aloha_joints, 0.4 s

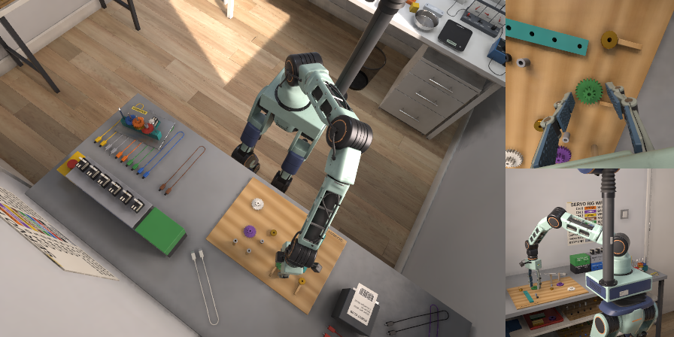R joints -48 64 -28 73 33 51 74, 548 318 33, 0 0 -100, 88 47 0, 62. Torso joints 405. Base. Camera 781 187 1173, -39 -14 -91, -56 82 11
[-0.835, 1.117, -0.495, 1.275, 0.581, 0.890, 1.291, 0.45, 0.405, 0.000, 0.000, 0.000]

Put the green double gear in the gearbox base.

[-0.835, 1.119, -0.494, 1.273, 0.580, 0.891, 1.291, 0.31, 0.405, 0.000, 0.000, 0.000]
